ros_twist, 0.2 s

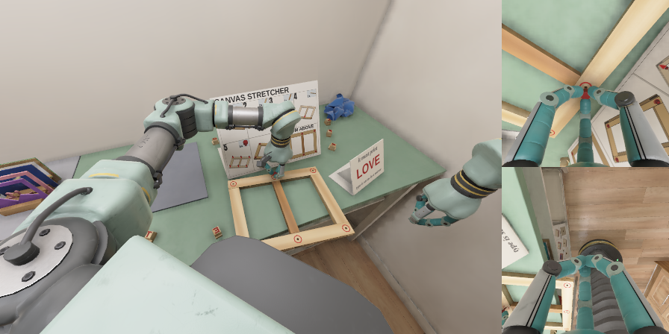R 504 -268 952, 0 1 -100, -96 -26 -1, 0, tips 0 -6 146, 4 3 147, -5 3 147. L 530 154 896, 0 0 -100, -22 97 0, 10, tips 0 13 146, 11 -6 147, -12 -7 146. Base. Head 27 48. Camera 97 35 1420, 59 30 -75, 45 -89 0

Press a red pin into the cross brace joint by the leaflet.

right_twist: {linear: {x: 0.000, y: 0.000, z: 0.000}, angular: {x: 0.00, y: 0.00, z: 0.00}}
right_gripper: {position: 0.048}
right_thumb: {thumb_x: 0.000, thumb_y: 0.000, thumb_z: 0.000}
right_index: {index_x: 0.000, index_y: 0.000, index_z: 0.000}
right_middle: {middle_x: 0.000, middle_y: 0.000, middle_z: 0.000}
left_twist: {linear: {x: -0.002, y: -0.001, z: -0.025}, angular: {x: 0.00, y: 0.00, z: 0.00}}
left_gripper: {position: 0.000}
left_thumb: {thumb_x: 0.000, thumb_y: 0.000, thumb_z: 0.000}
left_index: {index_x: 0.004, index_y: 0.005, index_z: -0.003}
left_middle: {middle_x: 0.000, middle_y: 0.000, middle_z: 0.000}
cmd_vel: {linear: {x: 0.000, y: 0.000}, angular: {z: 0.00}}
head: {pan: 0.00, tilt: 0.00}
